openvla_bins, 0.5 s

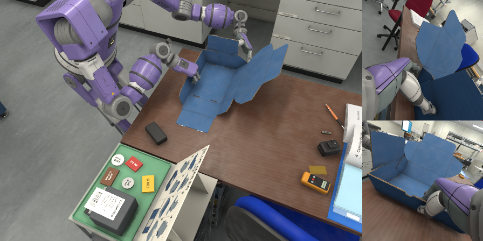R 56 -198 1376, 22 42 88, 92 20 -33, 0, tips 15 38 124, 22 50 126, 4 52 125, -12 51 121. L 261 -289 1415, -58 79 -22, -81 -58 6, 96, tips 16 10 123, 21 -106 124, 4 -107 125, -13 -107 122. Base. Camera 1771, -4 -60 -80

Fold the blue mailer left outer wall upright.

130 128 127 133 119 135 1 128 128 128 128 128 128 128 128 128 128 128 128 114 127 129 106 120 140 255 127 128 128 128 128 128 128 128 128 128 128 128 128 128 128
